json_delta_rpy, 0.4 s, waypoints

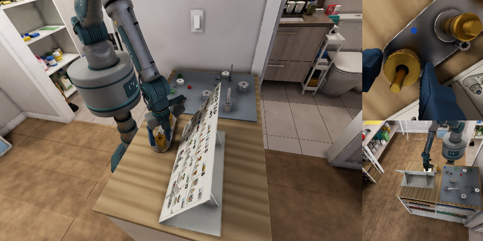R 471 -323 47, 1 1 -100, 78 63 1, 54. Base. Camera 694 -761 615, -23 68 -70, 97 24 -8

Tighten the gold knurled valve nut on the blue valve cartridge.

{"arm": {"position": {"x": -9.2, "y": 8.0, "z": -0.2}, "rotation": {"roll": 0.1, "pitch": 0.1, "yaw": 25.7}}}
